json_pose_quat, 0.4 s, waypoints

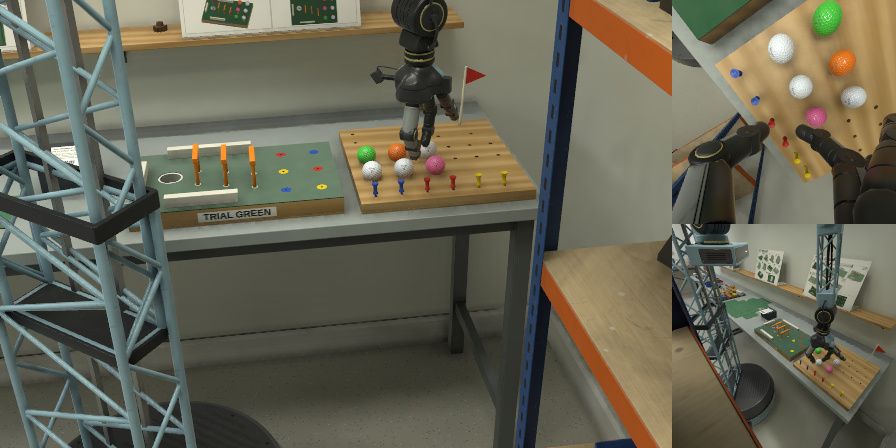R 580 -304 101, 5 0 -100, 99 10 5, 34, tips 0 -31 176, 30 125 157, 0 26 178, -30 123 159. Base. Camera -861 -1033 832, 73 48 -50, 53 -85 -3
{"arm": {"position": [0.580, -0.304, 0.101], "rotation": [0.020, 0.669, 0.743, 0.018], "gripper": 0.034, "thumb": [0.000, -0.031, 0.176], "index": [0.030, 0.125, 0.157], "middle": [0.000, 0.026, 0.178], "ring": [-0.030, 0.123, 0.159]}, "base": [0.000, 0.000, 0.000]}

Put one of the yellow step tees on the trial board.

{"arm": {"position": [0.633, -0.389, 0.091], "rotation": [0.030, 0.741, 0.670, 0.025], "gripper": 0.009, "thumb": [0.000, -0.017, 0.173], "index": [0.030, 0.121, 0.160], "middle": [0.000, 0.008, 0.173], "ring": [-0.030, 0.122, 0.159]}, "base": [0.001, 0.000, 0.000]}
